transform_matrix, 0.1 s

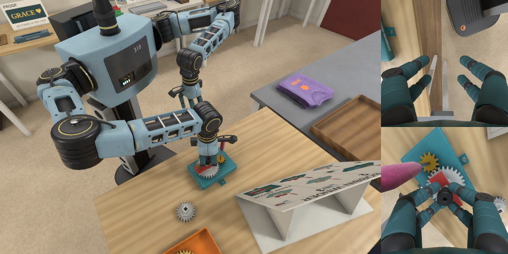R 495 -64 920, 3 6 -100, 56 -83 -3, 11, tips 19 -13 131, 19 14 131, -19 14 131, -19 -14 131. L 319 85 955, 0 0 -100, -92 39 0, 46, tips 19 31 131, 19 -31 131, -19 -31 131, -19 31 131. Base. Camera 677 -405 1531, -39 53 -75, 82 57 -3
right matrix: 0.827 0.561 0.031 0.495 0.558 -0.827 0.062 -0.064 0.060 -0.034 -0.998 0.920; gripper: 0.011; thumb: 0.019 -0.013 0.131; index: 0.019 0.014 0.131; middle: -0.019 0.014 0.131; ring: -0.019 -0.014 0.131
left matrix: -0.390 -0.921 0.000 0.319 -0.921 0.390 -0.003 0.085 0.003 -0.001 -1.000 0.955; gripper: 0.046; thumb: 0.019 0.031 0.131; index: 0.019 -0.031 0.131; middle: -0.019 -0.031 0.131; ring: -0.019 0.031 0.131
base: 0.000 0.000 0.000

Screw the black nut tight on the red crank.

right matrix: 0.829 0.559 0.029 0.495 0.557 -0.828 0.062 -0.064 0.059 -0.035 -0.998 0.920; gripper: 0.005; thumb: 0.019 -0.007 0.131; index: 0.019 0.008 0.131; middle: -0.019 0.009 0.131; ring: -0.019 -0.009 0.131
left matrix: -0.390 -0.921 0.000 0.319 -0.921 0.390 -0.002 0.085 0.002 0.000 -1.000 0.955; thumb: 0.019 0.032 0.131; index: 0.019 -0.032 0.131
